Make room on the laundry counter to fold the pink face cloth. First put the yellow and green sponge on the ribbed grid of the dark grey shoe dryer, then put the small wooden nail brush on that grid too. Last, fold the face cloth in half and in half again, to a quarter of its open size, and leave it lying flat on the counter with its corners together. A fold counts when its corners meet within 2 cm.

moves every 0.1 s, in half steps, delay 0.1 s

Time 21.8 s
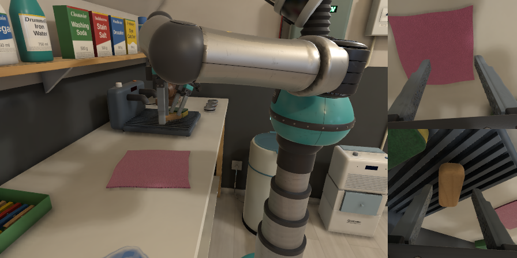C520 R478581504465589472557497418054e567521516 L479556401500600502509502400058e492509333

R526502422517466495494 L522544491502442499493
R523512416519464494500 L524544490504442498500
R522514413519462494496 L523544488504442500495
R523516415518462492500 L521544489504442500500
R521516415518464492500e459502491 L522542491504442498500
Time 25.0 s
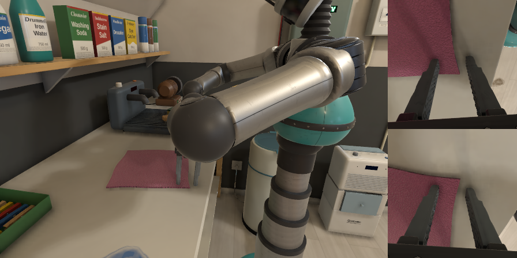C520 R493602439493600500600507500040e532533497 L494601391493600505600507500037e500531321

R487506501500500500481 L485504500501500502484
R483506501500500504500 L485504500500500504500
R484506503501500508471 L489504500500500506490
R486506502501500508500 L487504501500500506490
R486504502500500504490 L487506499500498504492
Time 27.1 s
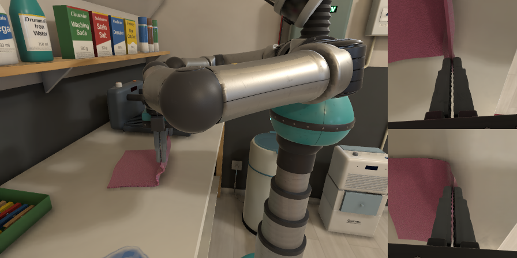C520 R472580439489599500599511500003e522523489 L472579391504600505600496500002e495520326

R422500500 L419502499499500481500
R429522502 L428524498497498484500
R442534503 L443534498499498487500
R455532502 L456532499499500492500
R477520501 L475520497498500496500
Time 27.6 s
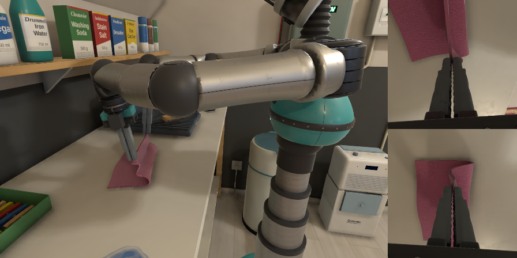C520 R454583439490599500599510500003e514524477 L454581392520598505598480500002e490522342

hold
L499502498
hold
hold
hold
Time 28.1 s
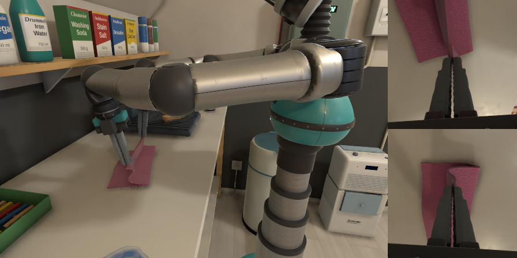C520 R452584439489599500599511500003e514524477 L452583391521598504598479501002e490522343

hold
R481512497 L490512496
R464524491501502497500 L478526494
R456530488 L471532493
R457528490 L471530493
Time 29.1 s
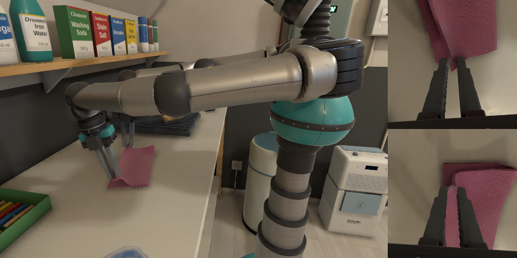C520 R438593436490600500600510500023e508526457 L442593389522597506598478501021e489526354

R478484500501498513500 L478486500499500513500
R479462502502492521500e508482544 L477468497499500518500
R484446504503484527500 L483454490500500522503
R499456507503468518500 L492454460501500519500
R509480507505454507500 L498462427500500511503
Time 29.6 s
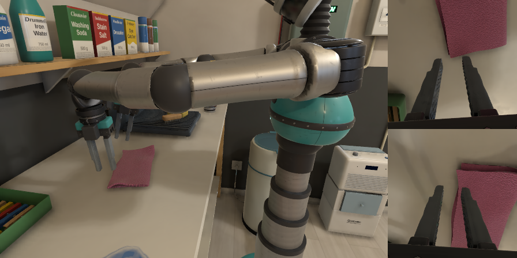C520 R434584436474597499596526513026e510523468 L438584386505600505600494500029e490521343

R509492507507446501500 L498472408
R512494508509446501503 L500478407500500500503
R513496510509446501500 L502480406
R514498507508444499500 L504480405500500500503
R514502507508444499500 L502482406
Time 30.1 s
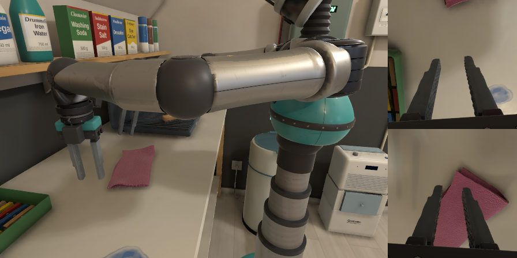C520 R438583439475597493577524559029e513523474 L438578360503600505600497501038e496518324

R514504507508446499507 L501482410
R513508510508446499500e505496511 L502486428
R513512510509444501505 L502490447
R513514510509444501500 L500494474
R515516509510446498505 L499498492500500500503
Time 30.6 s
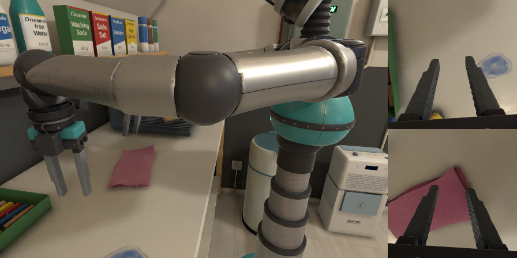C520 R441585441480597489537518591041e514523477 L438574344504600505600496501038e500516316

R513514510508446499500
R512514508509448501503
R509512507507458501500
R508508503504468500500
R503504503502482499500
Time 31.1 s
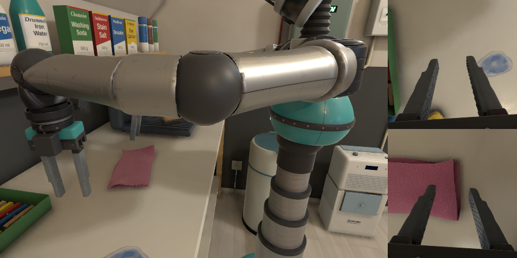C520 R444588443484598488497511599049e515524478 L438574344503600505600497501041e500516316

hold
hold
hold
R506516500
R518544501
R520562502
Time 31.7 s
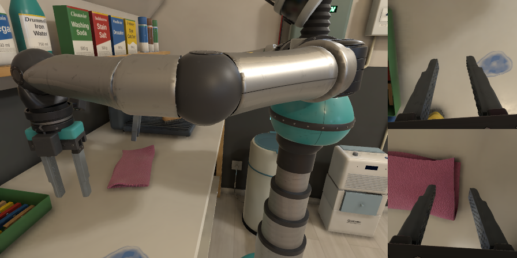C520 R445591443485598488494511599049e516527479 L438574344503600505600496501041e500516317

R511558500
R500542496
R497524497
R498512501
R498510501
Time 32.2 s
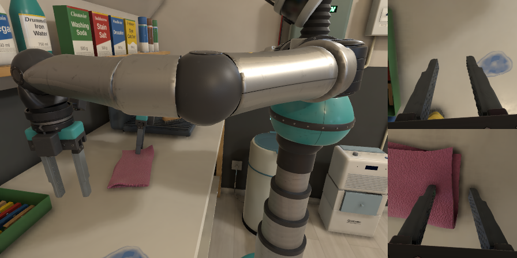C520 R447601443485598488494511599049e517531478 L438574344503600505600497501041e500516317

hold
hold
hold
hold
R499508498499500498488
R499508492
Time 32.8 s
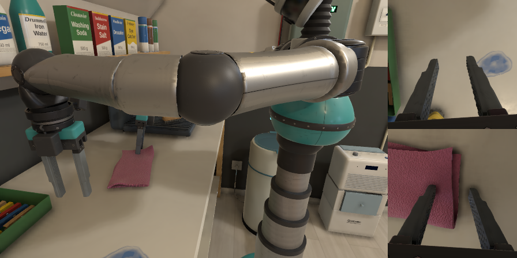C520 R447601443485598488494511599048e516531478 L438574344503600505600497501041e500516316

R500508485496500500477
R501506487494500500500 L500500500
R502506488491500499490
R501508487491500499490
R502506484496500500490
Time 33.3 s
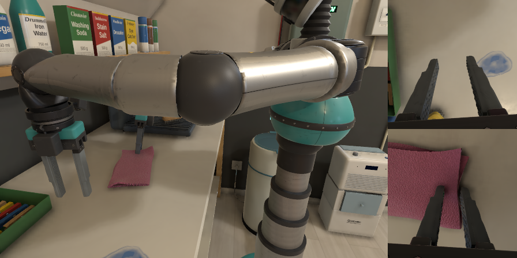C520 R447601439485597481494518598021e517532478 L438574344503600505600497501041e500516316

R503506481497500499490
R502506484499500498491
R502508490499500498492
R503508497500498500493
R503508497500498500493
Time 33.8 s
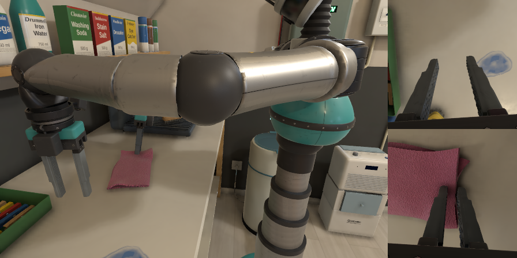C520 R447601437485597480494519598014e516533477 L439574344503600505600497501041e500516316

R503508497501500497493
R503510497501500497500
hold
R504494490504500498500
R505466476508500499500
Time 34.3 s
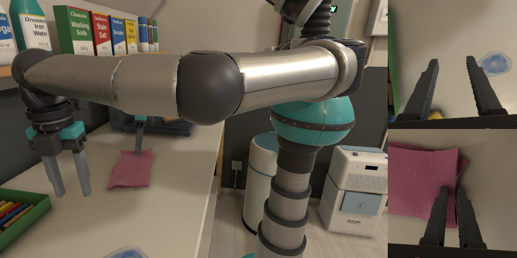C520 R447600436485597481494518598011e516532477 L439574344503600505600497501041e500516316

R505442461513498499500
R504430448515498500497
R505428439518500501500
R506436432520500500497
R506450426522500500500
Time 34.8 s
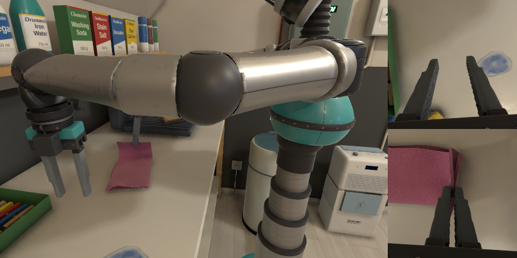C520 R449583422485599495494504600005e510522468 L438574344503600505600496501041e500516316

R505466420524500501500
R505486420524500501500
R507510423522500501500
R504524433520500502500
R504526446516500502500
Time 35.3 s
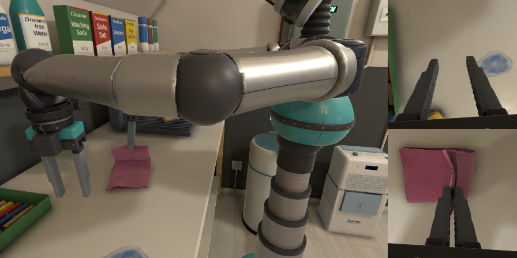C520 R451581402484597515494483598005e506519443 L438574344503600505600497501041e500516316

R502518464511500500500
R500510485
hold
R500500500
hold
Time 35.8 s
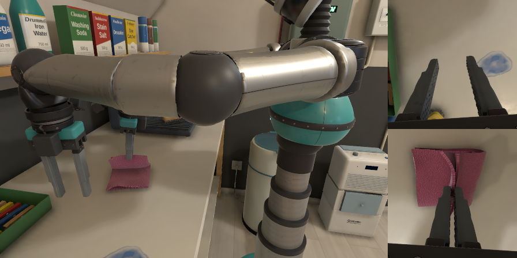C520 R451584397484597520494479598005e507520435 L438574344503600505600496501041e500516316

hold
hold
hold
R500490489
R499482481
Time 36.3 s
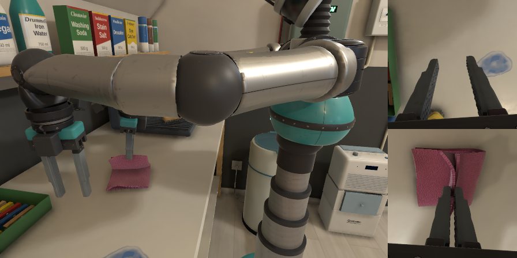C520 R451583396484597520494479598005e507520434 L438574344503600505600496501041e500516316

R500486485
hold
hold
hold
hold
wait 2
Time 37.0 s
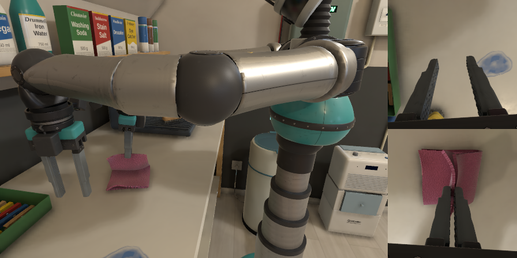C520 R451581395484597520494479598005e507519432 L438574344503600505600496501041e500516316

R501516491
R499532481501500502500
R501538476
R501538478
R500534480
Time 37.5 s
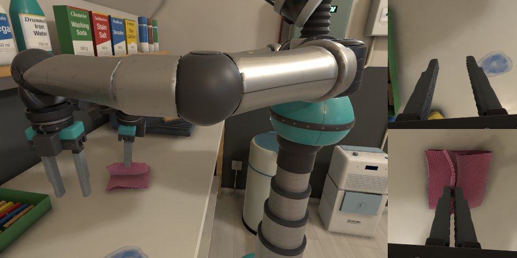C520 R451588390483597520494479598005e509523426 L438574344503600505600496501041e500516316

R499528483498500501510
R499516487
R500506489498498501519
R500494485496498502500
R501486476491500499506
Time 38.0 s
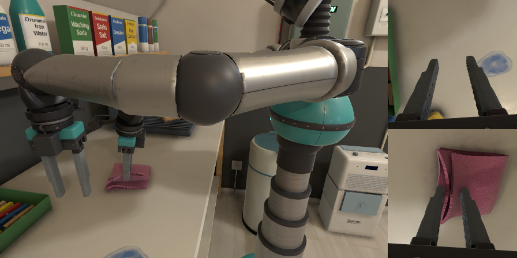C520 R451592386483597518493481598026e510525422 L438574344503600505600496501041e500516316

R501468478491500499500
R501452487494500500531
R495448509487500499500
R491454530480500498538
R492466538480500498500
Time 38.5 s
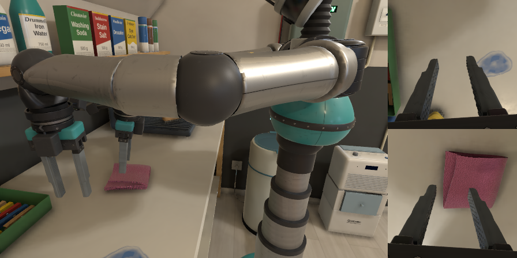C520 R450581386483598506493492599056e507520431 L438574344503600505600496501041e500516316

R496480528485500500500
R498492512491500499500
hold
hold
R501500502
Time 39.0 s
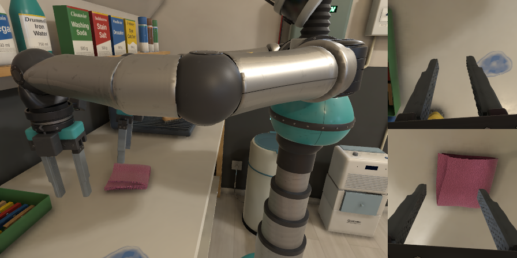C520 R450578390484599499493500600076e506520439 L438574344504600505600496501041e500516316

hold
hold
R497498529 L501506517501482497496
R495494561 L501512534502460495492
R494492585e504492576 L501514549502448495494
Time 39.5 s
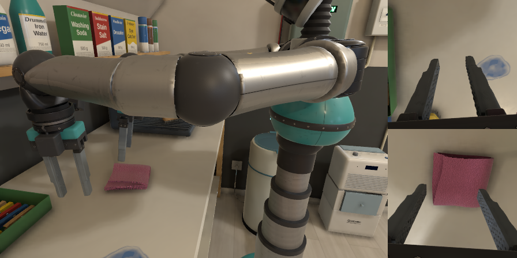C520 R449578396484599499493500600076e506520445 L439576347505600506599494514033e499517318

R495490591 L500514552504444494495
R494490594 L500516552504440494500
R492490594 L500518552505440496500
R493490596 L501518554503440497500
R495490596 L500516552504440494496
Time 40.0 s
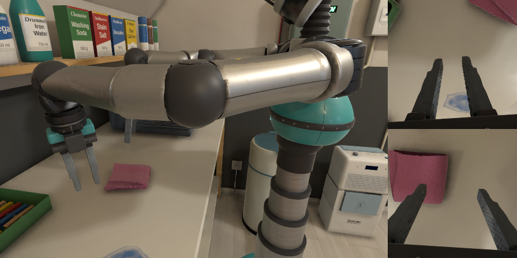C520 R447575421484599499493500600076e509519465 L439580361505599512577489563028e497520323

R496490593 L500516552504440494500e489502520
R494490589 L500518552504440494500
R495490571 L500516552504442494500
R496494552 L500516552504442494500
R496498528 L498516553503440497500
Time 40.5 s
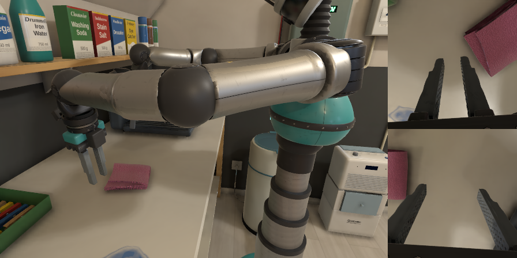C520 R445573442484599499493500600076e513518476 L438584375503598517532483593024e494522328

L499516550503442497500
L500514541503452497500
L500510530503464497500
L500506515501480497500
hold
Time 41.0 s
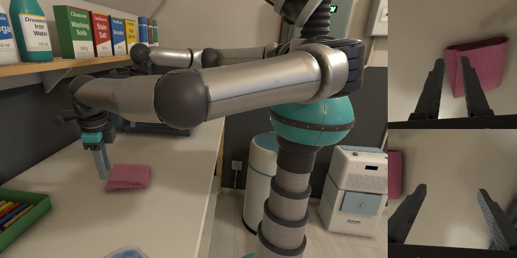C520 R445573443484599499493500600076e513518476 L438588385499598519494481598024e493524332

hold
L500500500500502500500
L502508504500510500500
L502518510498520501500
L503524512496526500500
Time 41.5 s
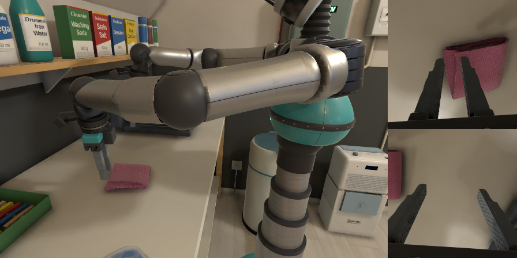C520 R445573443484599499493500600076e513518476 L439589386500598519501481598024e493524333

L503526512496526500500
L502530510498518501500
L502530506498510501500
hold
L501506502
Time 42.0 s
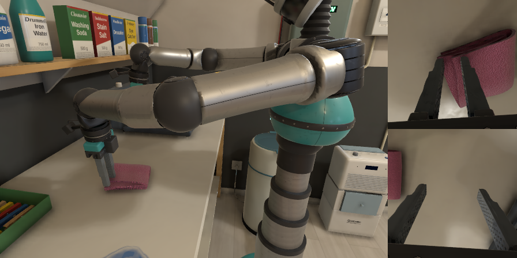C520 R445573443484599499493500600076e513518476 L439596388502599516515484598024e492527338

hold
L500504500
L500504500
L500504500
hold
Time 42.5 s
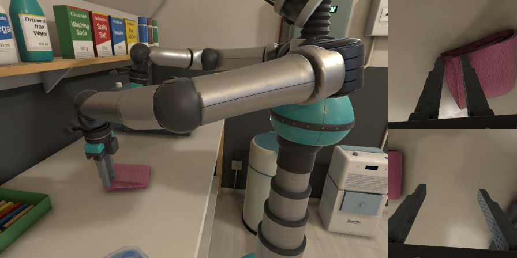C520 R445573443484599499493500600076e513518476 L439597388502599516515484598024e492528338

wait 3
L501502502
L501504502
hold
hold
L500502500
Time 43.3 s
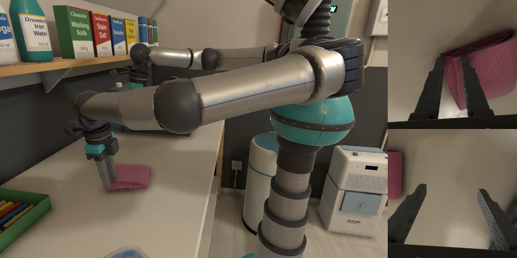C520 R445573443484599499493500600076e513518476 L439597388502599516515484598024e492528338

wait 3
L498504501504500498500
L498506501508500499495
L500504500508500499500
L501502497508500499493
L500502496506500500500
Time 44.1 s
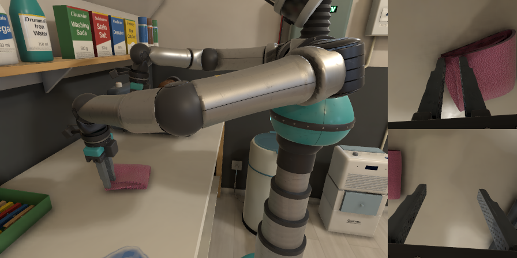C520 R445573443484599499493500600076e513518476 L439598389503598521515478597015e493529337

L500502494506500500497
L500502494508500499500
L500504494508500499500
L498502494506500498500
L498502496
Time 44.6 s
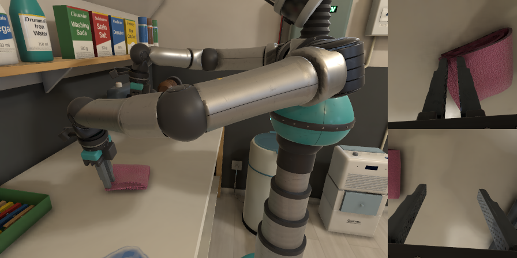C520 R445573443484599499493500600076e513518476 L439598388504596529515471595012e493530334

R500500500
hold
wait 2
L500500500
L500496500
L500490500
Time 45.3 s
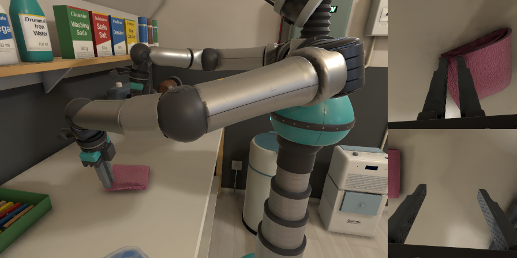C520 R445573443484599499493500600076e513518477 L439597388505596529514471595012e493530334

L500482500498498501510
L500462500496496502500
L499444503492494501531
L498444505483488501500
L499452507475482502536
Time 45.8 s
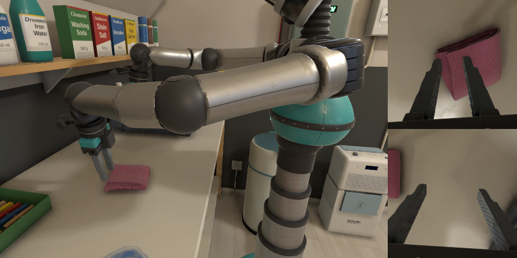C520 R445573443484599499493500600076e513518477 L439587388502597522509478597040e492524334

L499456507472480501500
L500458504472480501529
L500468504478484500500
L499476503486488502500
L500488500492494501500
